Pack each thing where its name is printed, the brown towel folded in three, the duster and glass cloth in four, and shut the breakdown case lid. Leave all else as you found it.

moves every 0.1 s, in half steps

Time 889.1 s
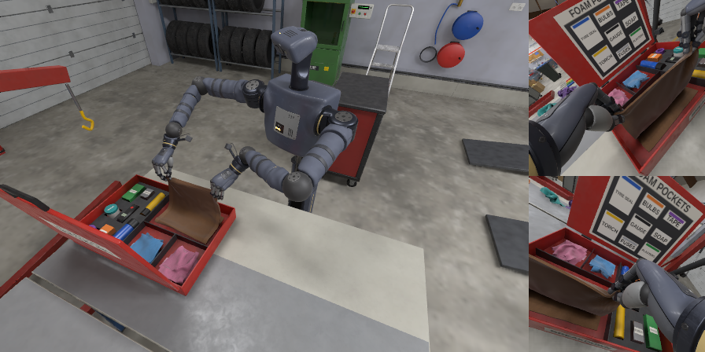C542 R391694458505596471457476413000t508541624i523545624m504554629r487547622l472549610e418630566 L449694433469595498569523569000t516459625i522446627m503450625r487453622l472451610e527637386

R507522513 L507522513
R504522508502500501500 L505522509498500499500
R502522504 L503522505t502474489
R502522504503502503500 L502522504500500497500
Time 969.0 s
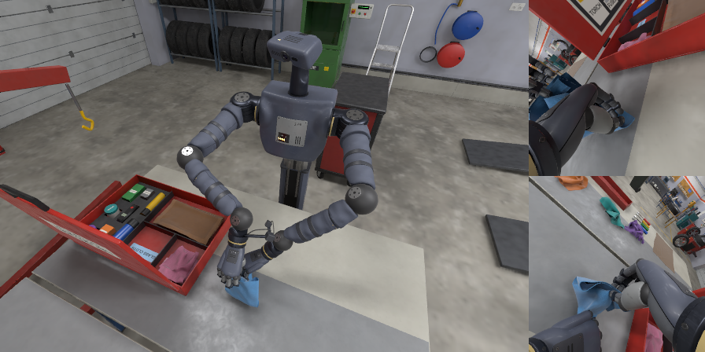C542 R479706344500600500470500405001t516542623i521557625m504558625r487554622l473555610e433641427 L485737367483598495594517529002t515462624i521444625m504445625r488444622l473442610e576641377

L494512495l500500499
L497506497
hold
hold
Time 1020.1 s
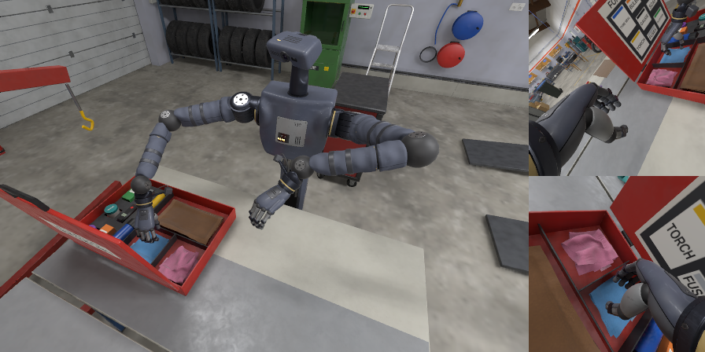C542 R389721401501599511513510401042t515518624i521576625m504576625r488576622l472578610e397638490 L500666379485598490583518553039t515480624i521426625m504426626r487426622l473423609e603597382

R529492490496466499500t500496500i500503500m500503500r500503500l500503500
R529492490497468497500e501502486
R529494490497468497500t500497500i500503500m500503500r500503500l500503500e501500480
R531496487497466497500e504506483
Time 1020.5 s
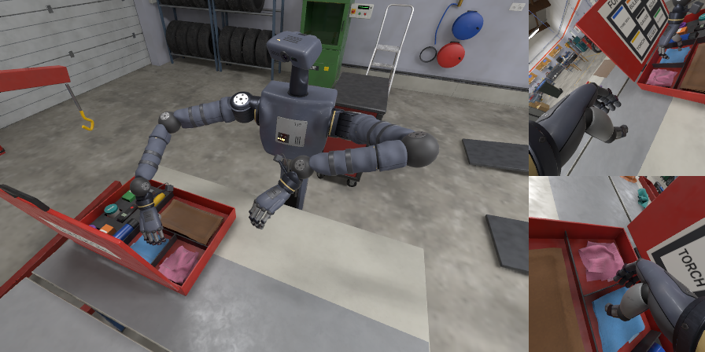C542 R394720399500600508535508407048t515515624i521578625m504578626r488579621l472581610e398639487 L500666379485598490583518553039t515480624i521426625m504426626r487426622l473423609e603597382

R531498487497466497500t500498500i500502500m500502500r500502500
R532502490497466497500
R532506490496466499500t500498500i500502500m500502500r500502500l500502500
R532508490497466500500
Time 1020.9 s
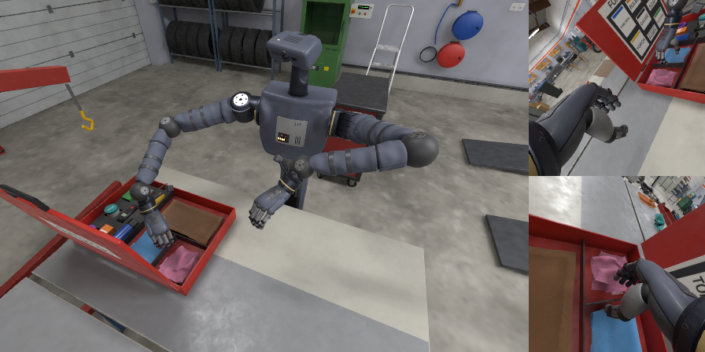C542 R402720396499600505561505421053t515513624i521581625m504581626r487581621l472584610e399642483 L500666379485598490583518553039t515480624i521426625m504426626r487426622l473423609e603596382

R533508488498466499500t500498500i500502500m500502500r500502500l500502500
R533508488497468497500
R533508488497468497500t500498500i500502500m500502500r500502500l500501500
R533508488497466497500
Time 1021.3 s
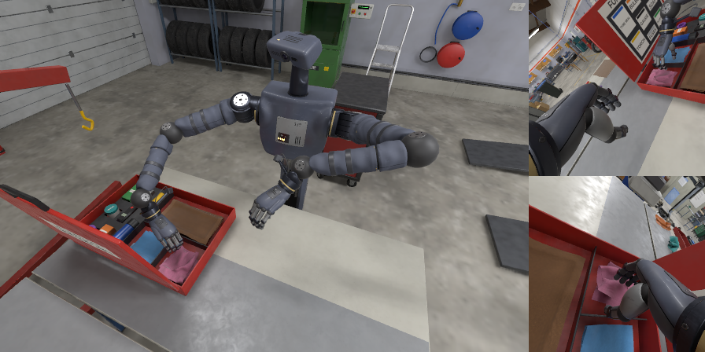C542 R409722393500600503579502438057t514511624i521583625m504583625r487583621l472585610e401646477 L500666379485598490583518553039t515480624i521426625m504426626r487426622l473423609e603596382

R533510488497466497500t501498500i500502500m500502500r500502500l500502500
R533510488496466499500
R531508487497468500500t500498500r500502500e513506464
R529510490498470499500i500501500m500501500r500501500
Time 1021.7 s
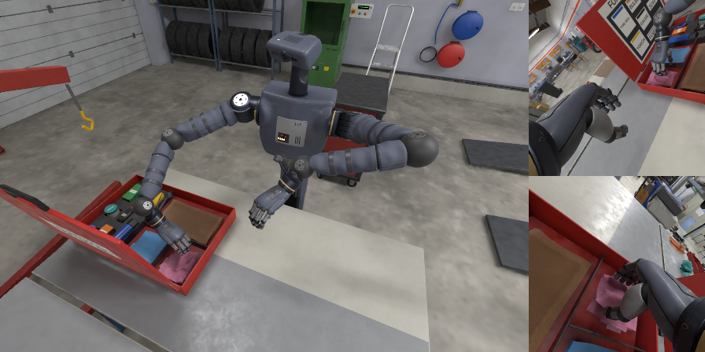C542 R415724390500600501590500457060t515510624i521584625m504584625r487585621l472587610e404648469 L500666379485598490583518553039t515480624i521426625m504426626r487426622l473423609e603596382

R526510490498472499500r500501500l500501500
R522516492498480499500
R515518494497488500500
R507522498500494500500
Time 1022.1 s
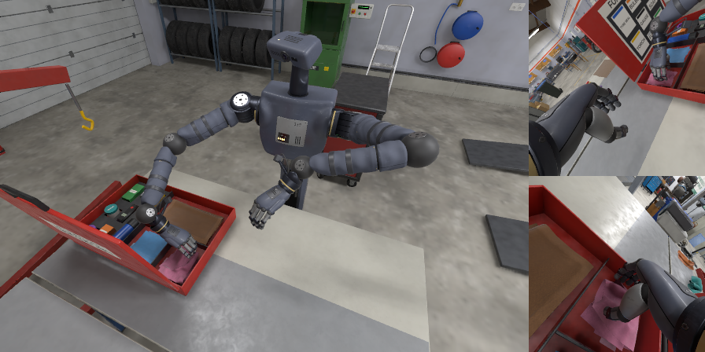C542 R420728388501600499596499473061t515509624i521585625m504585625r487586621l472588610e407651464 L500666378485598490583518553039t515480624i521426625m504426626r487426622l473423609e603596382

R503524500500498500500
R503524500
R501520498
R500512500
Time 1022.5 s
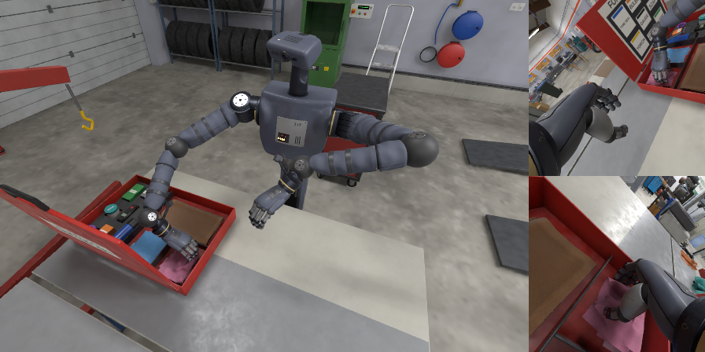C542 R420732388501600499596499473061t515509624i521585625m504585625r487586621l472588610e409654462 L500666379485598490583518553039t515480624i521426625m504426626r487426622l473423609e603596382

R500506500
hold
hold
hold
R499504502t500499500i500501500m500501500
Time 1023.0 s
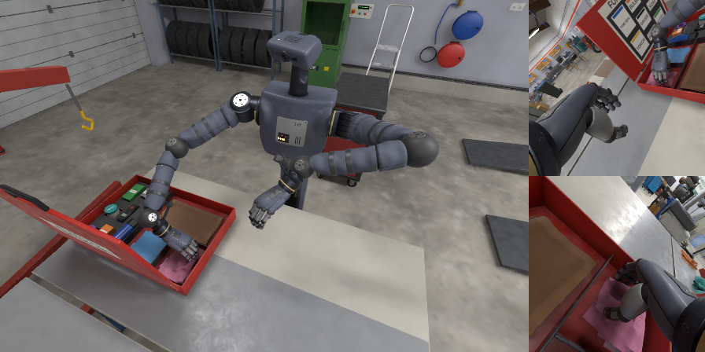C542 R420733388501600499596499473061t515509624i521585625m504585625r487586621l472588610e409654462 L500666379485598490583518553039t515480624i521426625m504426626r487426622l473423609e603596382

R499506502r500501500l501501500
R499510502t500499500i500501500m500501500
R500512500t500498500i500502500m500502500r500502500
R500514500
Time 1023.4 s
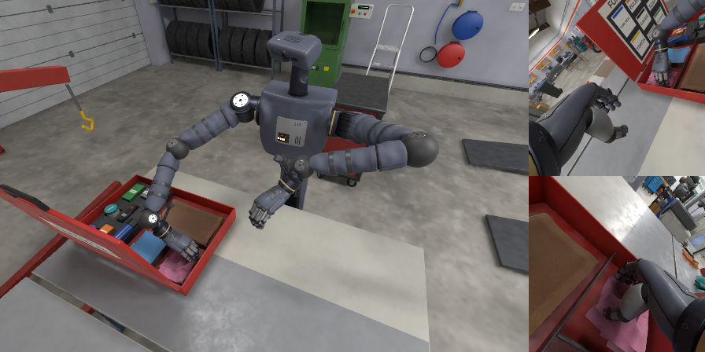C542 R420735389501600499596499473063t515508624i521586625m504586625r487587621l473588610e409655461 L500666379485598490583518553039t515480624i521426625m504426626r487426622l473423609e603596382

R499514502l499502499
R499512502
R499508502
hold
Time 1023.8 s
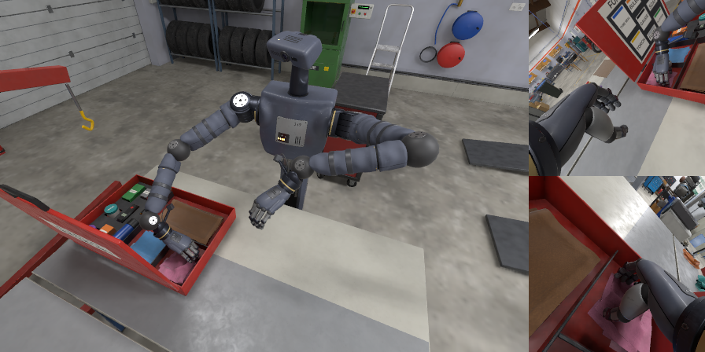C542 R420738389501600499596499473066t515506624i521587625m504587625r487588621l473586610e410657461 L500666379485598490583518553039t515480624i521426625m504426626r487426622l473423609e603596382

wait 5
R500502500m501501500
R501504498498500499500
R501506498
R500506500
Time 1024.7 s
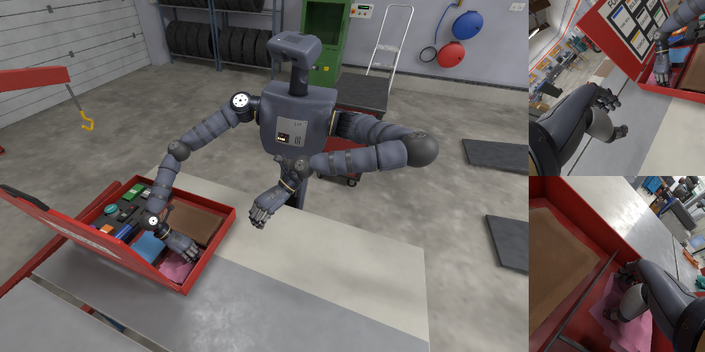C542 R420739389501600499596498473066t515506624i521587625m505587625r487588621l473586610e411657461 L500666379485598490583518553039t515480624i521426625m504426626r487426622l473423609e603596382

R500506500
hold
R501504498m499500500
hold
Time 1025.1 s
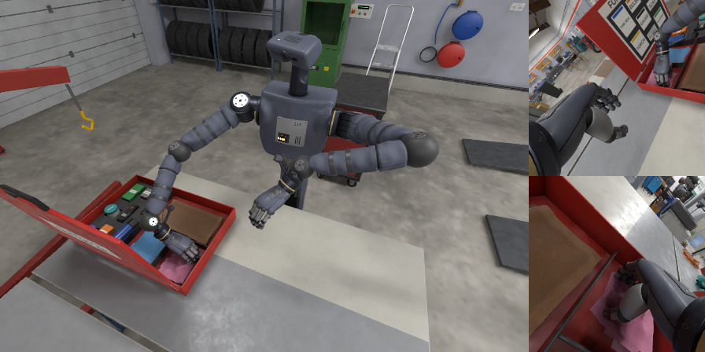C542 R420739388501600499596498473066t515506624i521587625m505588625r487588621l473586610e411658460 L500666379485598490583518553039t515480624i521426625m504426626r487426622l473423609e603596382

R502504501
R500506500
R500506500
R500506500
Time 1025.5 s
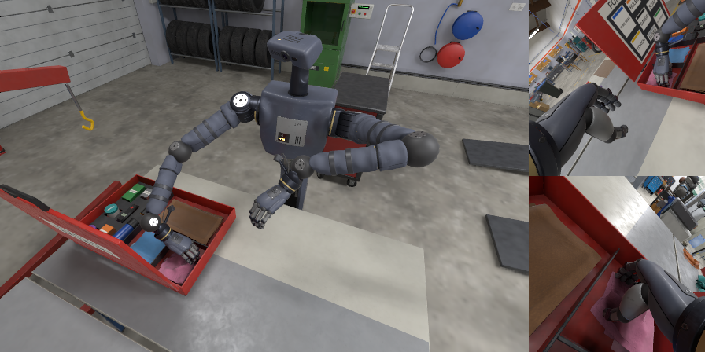C542 R420740388501600498596499473067t515506624i521587625m504587625r487588621l473586610e412658460 L500666379485598490583518553039t515480624i521426625m504426626r487426622l473423609e603596382

R500500500
hold
hold
Rt500501501
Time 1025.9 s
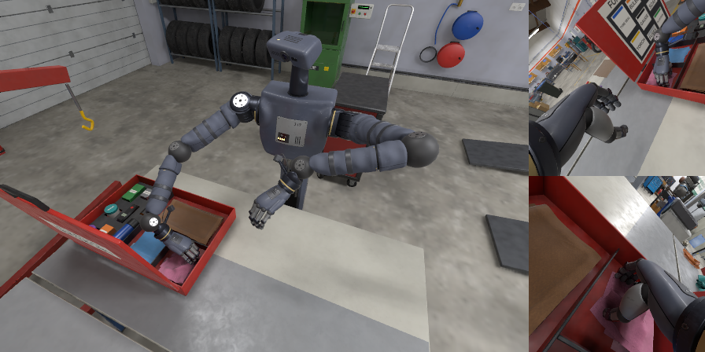C542 R420740388501600499596498473067t515506624i521587625m504587625r487588621l473586610e411658460 L500666379485598490583518553039t515480624i521426625m504426626r487426622l473423609e603597382

hold
hold
R500504500
Rt500502500i500497500m500499500r500494500l500497499
Rt500506500i500495500m500498500
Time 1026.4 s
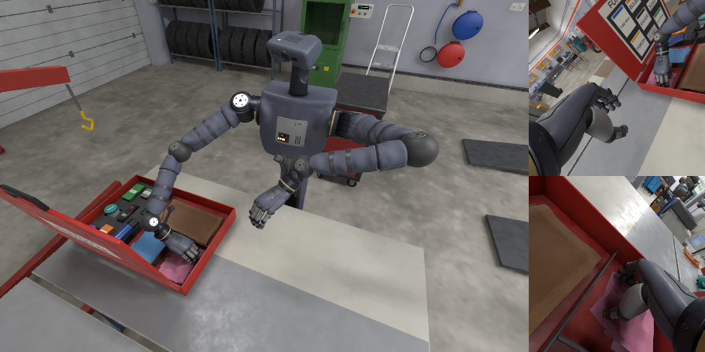C542 R420740388501600499596499473066t515506625i521587625m504587625r487588621l473586610e412658460 L500666379485598490583518553039t515480624i521426625m504426626r487426622l473423609e603596382

R499506502t500509500i500494500m500497500
Rm500497500r500497500l499499499
Rt500506500i500497500m500497500r500497500l499498500
Rt501503500i500499500r500498500l500499500
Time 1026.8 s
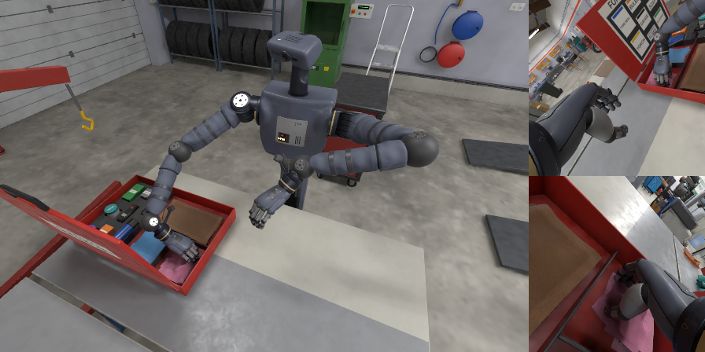C542 R420740388501600499596499473057t514511625i521581625m504584625r487581621l472582609e411658460 L500666379485598490583518553039t515480624i521426625m504426626r487426622l473423609e603596382

R502504501t501499500i500504500m500502500r500503500l500503501
R502502501t501494500i500508500m500505500r500509500l500509500
Rt500493499i500508500m500506500r500510500l500509499
R500502500t500493499
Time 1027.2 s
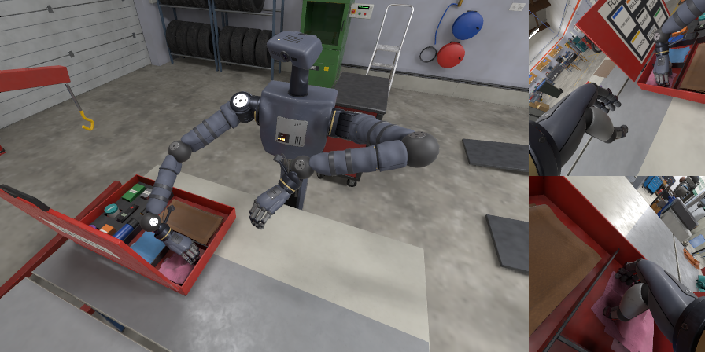C542 R420740388501600499596499473065t515507625i521587625m504588625r487588622l472590609e411658460 L500666379485598490583518553039t515480624i521426625m504426626r487426622l473423609e603597382

Rt500495499
Rt501496500
hold
Rt501495500i500503500m500503500r500502500l500502499
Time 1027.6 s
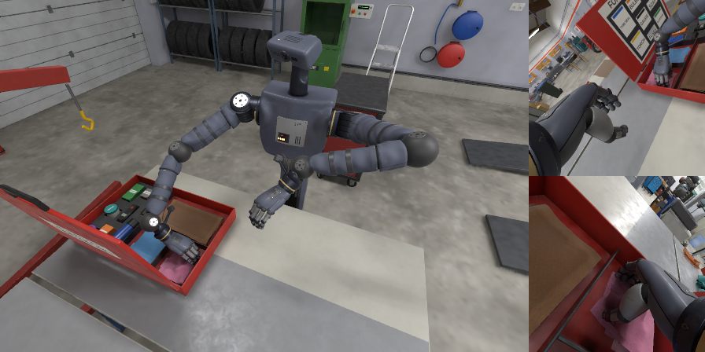C542 R420740388501600499596498473071t515503624i521589625m504589625r487590622l472592608e412658460 L500666379485598490583518553039t515480624i521426625m504426626r487426622l473423609e603596382

R500504500
Rt500496500r500502500l500502499
R499504502
Rt500495500i500503500m500504500r500503500l499505498
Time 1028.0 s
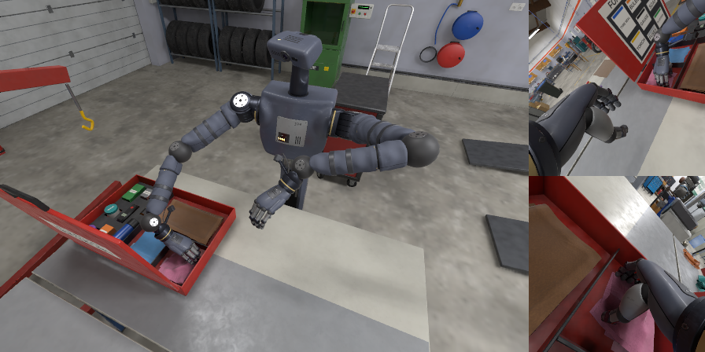C542 R420740388501600499596498473077t515500624i521592625m504592625r487593622l473591609e412658460 L500666379485598490583518553039t515480624i521426625m504426626r487426622l473423609e603596382

hold
R499506502
Rm501500500
Rt500496500i500502500m500502500r500503500l500505498
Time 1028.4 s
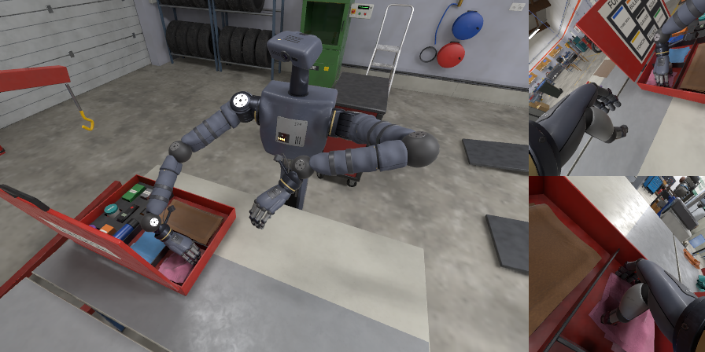C542 R420740388501600499596499473083t515496624i521595625m504595625r487595622l472593608e412658460 L500666379485598490583518553039t515480624i521426625m504426626r487426622l473423609e603596382

hold
R497506500t501495499i500504500m500504500r500505500l500505498
Rt501495499r500505500
Rt501494499i500504500m500504500r500508500l500504498
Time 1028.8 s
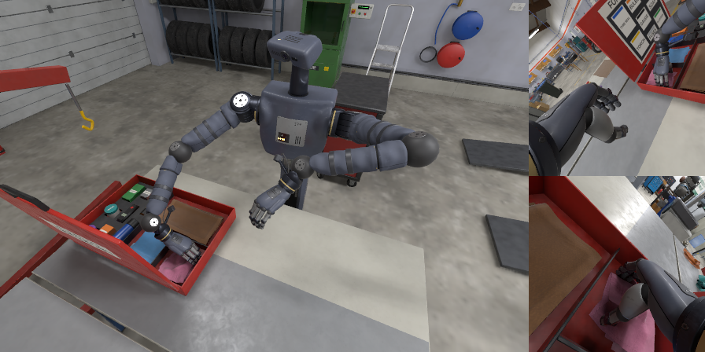C542 R420740388501600499596499473091t515493624i521599625m504599625r488598622l472599605e412658460 L500666379485598490583518553039t515480624i521426625m504426626r487426622l473423609e603596382

R499506502t501494499r500508499
Rr500507499
Rm500501500r500501499
Rt501498499i500502500m500503500r500501500l500501499
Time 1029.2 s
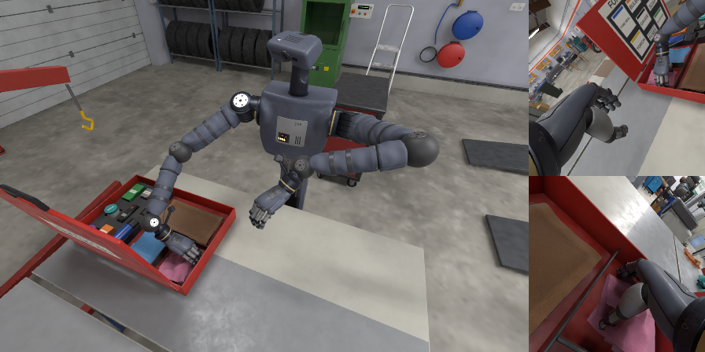C542 R420740388501600499596499473096t515488623i522601625m504601625r488605621l472602604e412658460 L500666379485598490583518553039t515480624i521426625m504426626r487426622l473423609e603596382

R499506502t501499499r500499500
Rt501497498i500504499m500504500r500502501l499503498
Rt501498499m500503500
hold
R499506502t503500500
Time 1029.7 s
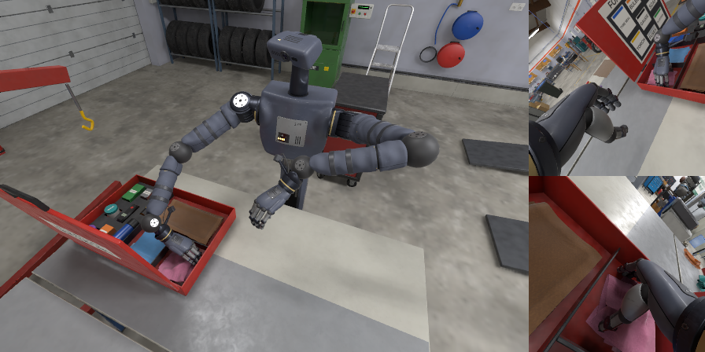C542 R420741388501600499596499473096t515485621i522606624m504606625r488607622l472601604e412659460 L500666379485598490583518553039t515480624i521426625m504426626r487426622l473423609e603596382

Rt503502500
Rt503503501
Rt503505501
Rt504506502
hold
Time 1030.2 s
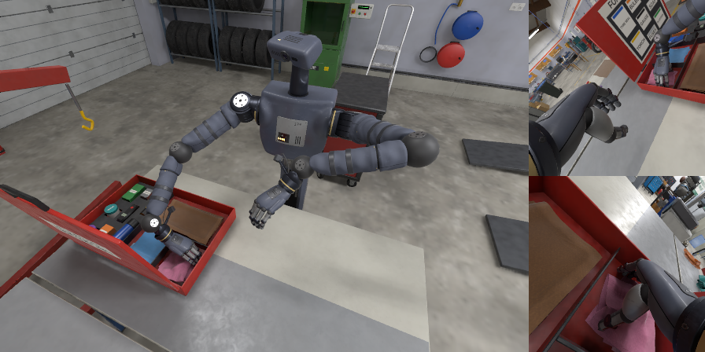C542 R420741388501600498596499473096t517487622i522606624m504607625r488607622l472601604e412659459 L500666379485598490583518553039t515480624i521426625m504426626r487426622l473423609e603596382

Rt502505501
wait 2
Rt500504501
Rt502504502
Rt499504502
R499506502t502504501
Rt501504501
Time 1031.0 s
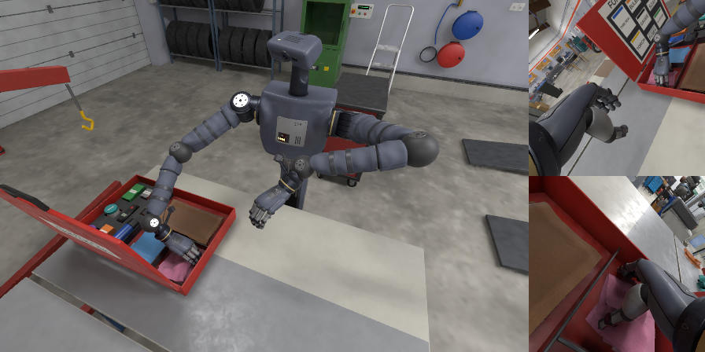C542 R420741388501600499596499473096t517488622i522606624m504607625r488607622l472601604e412659459 L500666379485598490583518553039t515480624i521426625m504426626r487426622l473423609e603596382

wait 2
Rt502503501
Rt500504501
Rt502503501
Rt500504501
Rt502503501
Rt500504501m500499500
Rt502503501
Rt499504501
Rt502503501
Rt499504501
Rt502503501
Rt499504501
Rt502503502
Rt499504502
Rt502503502
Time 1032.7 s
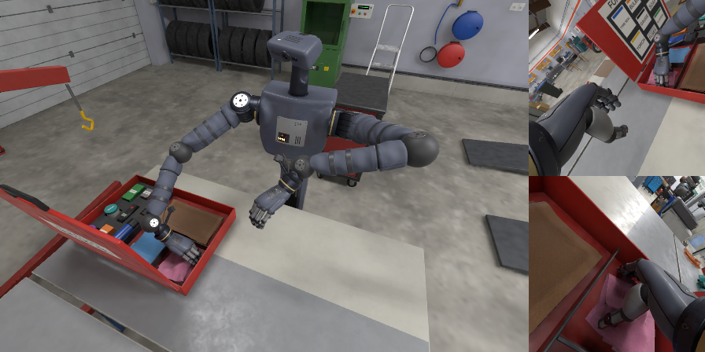C542 R420741388501600499596499473096t518488622i522606624m504606625r488607622l472602604e412659459 L500666379485598490583518553039t515480624i521426625m504426626r487426622l473423609e603596382

R500506503t501504501
Rt503504501
Rt503504501
hold
Rt502504501m500501500l500502499
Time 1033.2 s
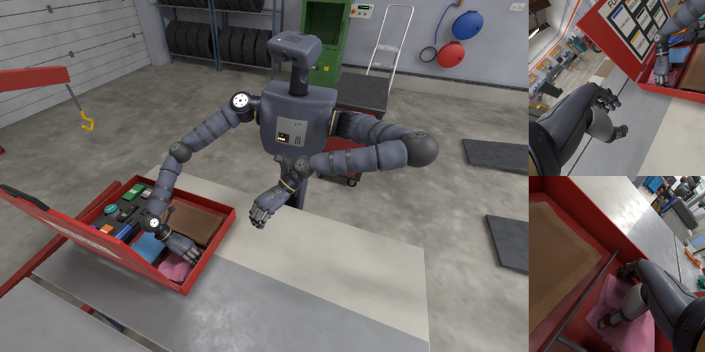C542 R420741388500600499596499473096t518488622i522606624m504606625r488607622l472602603e412659460 L500666379485598490583518553039t515480624i521426625m504426626r487426622l473423609e603596382

hold
Rl500502499
Rt501504501
hold
Rt500504501
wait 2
Rm500499500
Rt502503501
Rt500504501
Rt502504501
Rt500504501
Rt502504502
Rt499504502
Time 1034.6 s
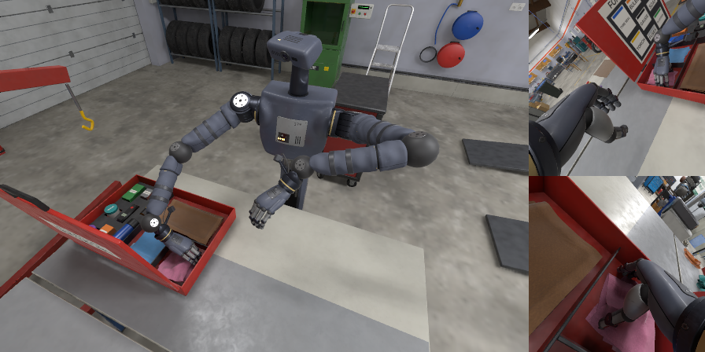C542 R420741388501600499596499473096t517488621i522606624m504606625r488607622l472604602e412659460 L500666379485598490583518553039t515480624i521426625m504426626r487426622l473423609e603596382

Rt502503501
Rt501504501
Rt502504501
Rt501504501
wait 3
R499502502t502504501i499499500r500499500
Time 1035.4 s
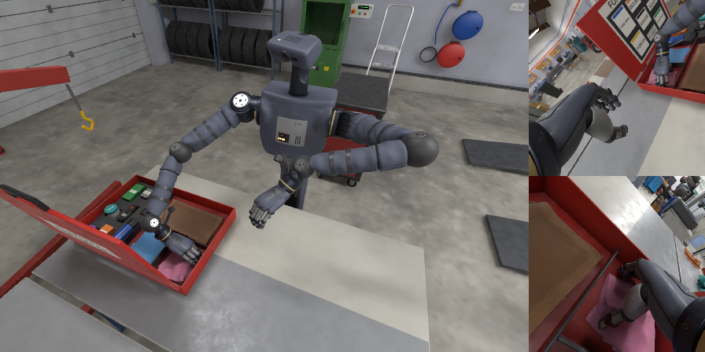C542 R420741388501600499596499473096t517488621i522606624m504606625r488607622l472604602e412659460 L500666379485598490583518553039t515480624i521426625m504426626r487426622l473423609e603596382

R499498502t500506502i499498501m500498501r500498500l500499501
R500492500t502505502
R500486500t499506503i500495501m500496500r500497500l500498501
R496482502t498503502r500496500l500498501
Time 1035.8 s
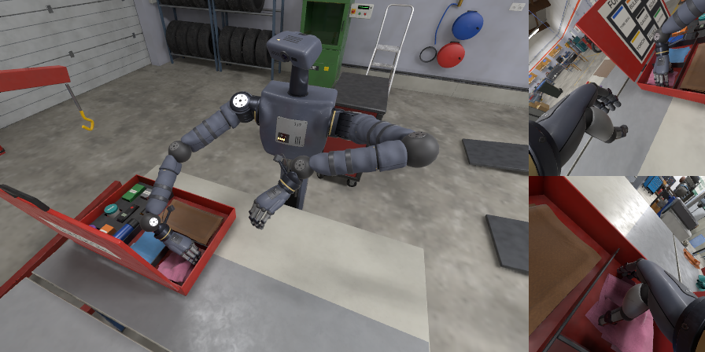C542 R420740388501600499596499473096t518492623i521604625m504604626r488605622l472603603e411658460 L500666379485598491583518553039t515480624i521426625m504426626r487426622l473423609e603596382

R493482502500504500500t497505501i500494500m500493499r500493499l500495503
R489484504500508500500t498503500i500495500m500495500r500491499l500494503
R486486504500510500500t499506500i500492500m500492500l500494503
R485488506503512500500t500510499i500489500m500488500r500494500l501492503
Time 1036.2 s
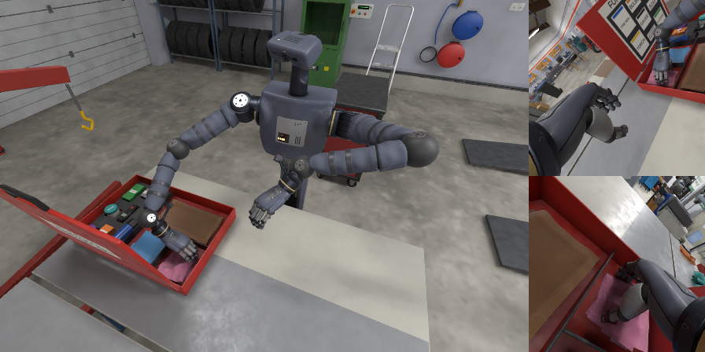C542 R418736389501600499595499468082t515499625i521594625m504596625r488595621l472596606e409656463 L500666379485598490583518553039t515480624i521426625m504426626r487426622l473423609e603596382

R485490506503512500500t500502500i500499500m500499500r500496500l500495502
R486490504500508500500t500507500i500497500m500498500r500493500l500494502
R492492504500504500500i500496500m500495500l500493501
R496496502t500503500i500496500m500495500r500494500
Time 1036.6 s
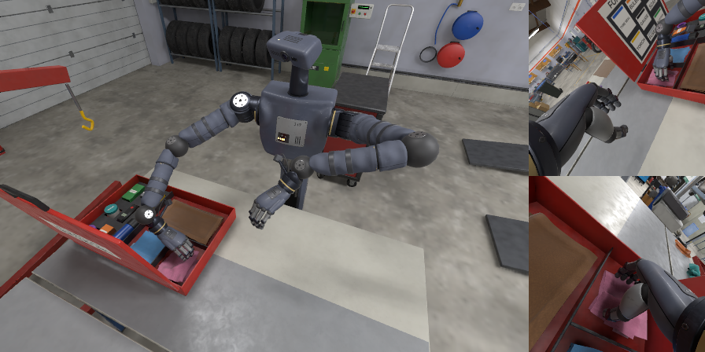C542 R415734390501600500593499462067t515507625i521588626m504590625r488587621l472588609e407655466 L500666379485598490583518553039t515480624i521426625m504426626r487426622l473423609e603596382

R498500499500502500500t500503500i500496500m500495500r500495500
R500500500t500503500i500496500m500495500
hold
Rt500501500i500499500m500499500
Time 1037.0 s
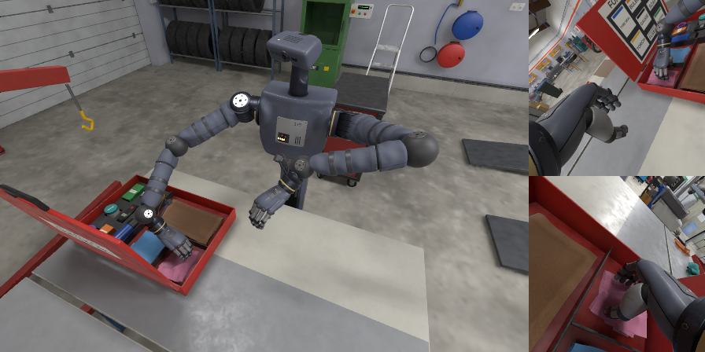C542 R414734390501600500592499461058t515510625i521583626m504583625r488583621l472585609e407655466 L500666378485598490583518553039t515480624i521426625m504426626r487426622l473423609e603596382

Rt500501500m500499500
R502502501500498500500t500502500i500498500
R502506501499498502500t500507500i500496500m500497500
R503510503499496502500t500500499i501500500m499500500
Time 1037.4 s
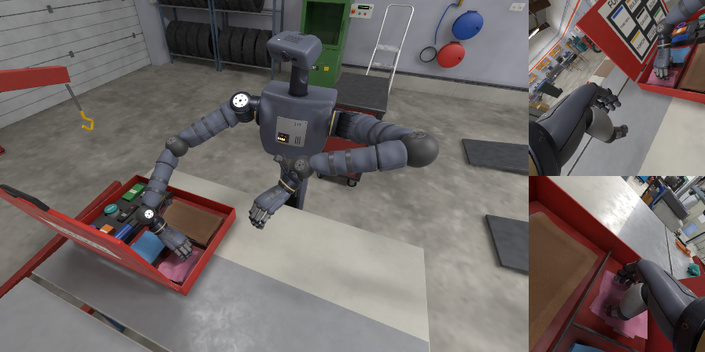C542 R415735390500600499593499463051t515514625i521580626m504581625r488583621l472585609e407655466 L500666378485598490583518553039t515480624i521426625m504426626r487426622l473423609e603596382

R502512504499494502500t500498500m500501500
R503512505497494500500t500497500i500502500m500501500
R502514507497494500500
R502514507499494502500
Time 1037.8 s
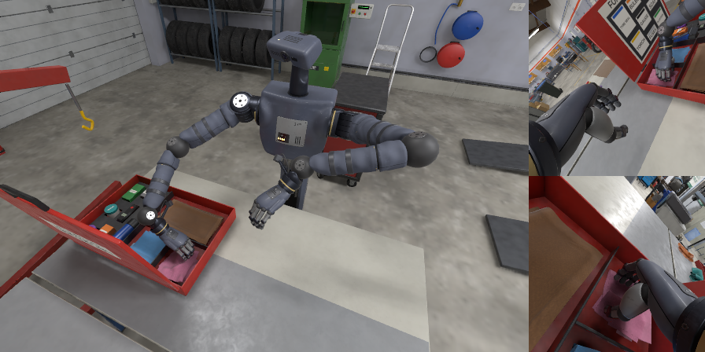C542 R415738392500600498594499467056t515511625i521582626m504582625r488583621l472585609e408656466 L500666379485598490583518553039t515480624i521426625m504426626r487426622l473423609e603596382

R502512504499494502500
R502510504497496500500
R503506503497498500500
R502502501
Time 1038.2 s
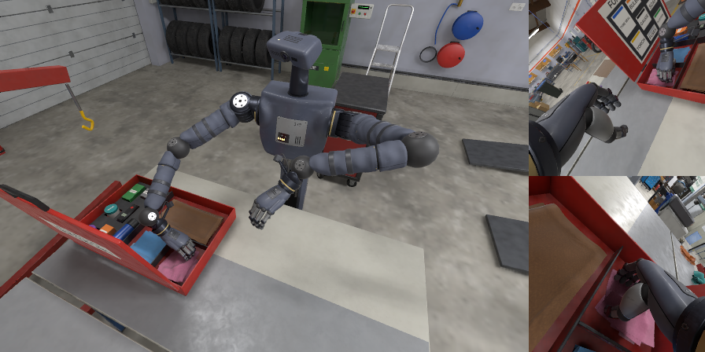C542 R416739392499600496595499470056t515511625i521582626m504582625r488583621l472585609e409657466 L500666379485598490583518553039t515480624i521426625m504426626r487426622l473423609e603596382

hold
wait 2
R500502500
R500506500
R500508500
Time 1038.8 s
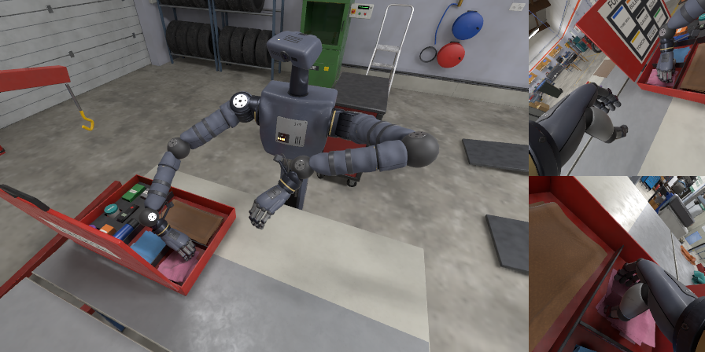C542 R415740392499600496595499470056t515511625i521582626m504582625r488583621l472585609e409658466 L500666379485598490583518553039t515480624i521426625m504426626r487426622l473423609e603596382

R500508500
R500510500
hold
hold
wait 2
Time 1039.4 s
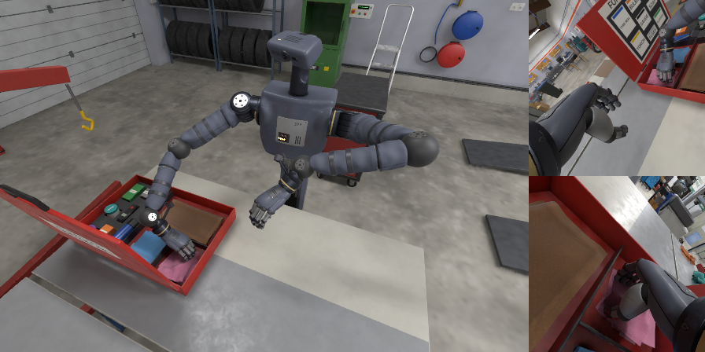C542 R416740392499600496595499470056t515511624i521582626m504582625r488583621l472585609e409658465 L500666379485598490583518553039t515480624i521426625m504426626r487426622l473423609e603596382

hold
hold
Ri500501500m500501501
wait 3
R502508501t500497499i501504499m499504500r500503500l500502500
R503508500m499505500
R504508498t500494500i500507500m500508500r500505500l500505500
R505508497t500494500i500504500m500508500
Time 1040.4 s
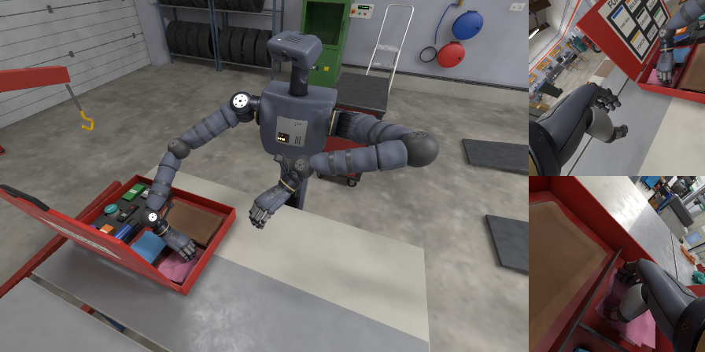C542 R416740392499600496595499469064t515508624i521588625m504585625r488587621l472589609e409658465 L500666379485598490583518553039t515480624i521426625m504426626r487426622l473423609e603596382

R507508498t500492500i500505500m500510500r500505500l500504499
R507506498t499493500m500509501
R504506498t499491500i500506500m500510501r500505500l500504499
R504508498t499492500i500503501
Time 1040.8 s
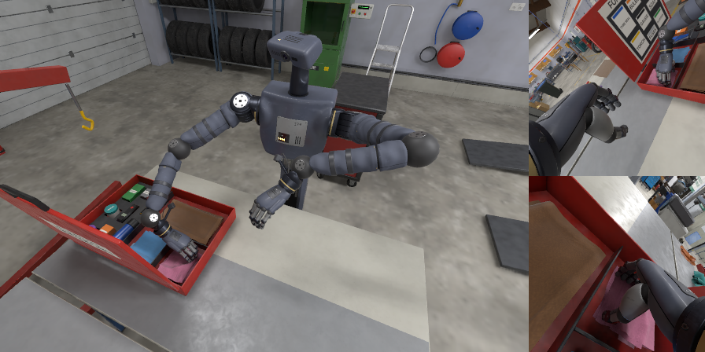C542 R417740391499600496595499469079t515500624i521594625m504594625r488592621l472594608e409658465 L500666379485598490583518553039t515480624i521426625m504426626r487426622l473423609e603596382

R504508498t500492500i500503501m500510500r500505500l500504498
R507508498
R507508498t501493499i499503500m500511500r500504500l500505498
R507508498t501495499i499503499
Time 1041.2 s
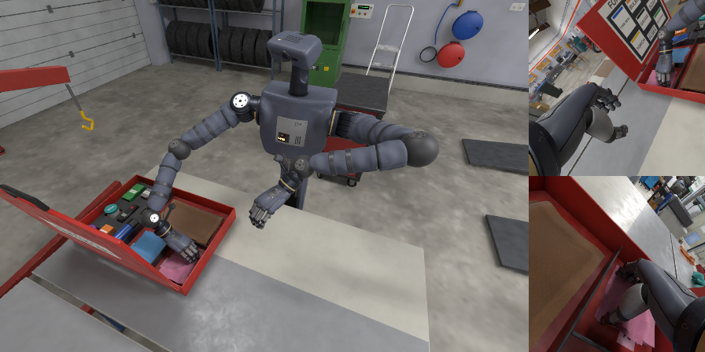C542 R418740390500600496595499469090t515493624i521597626m504600625r488597621l473595607e410659465 L500666379485598490583518553039t515480624i521426625m504426626r487426622l473423609e603596382

R507508498t501493498i500506499m500512499r500505500l499506497
R507506498t500498500i500505499
Rt500502501m501504500
Rt500504501i500501500m501501500
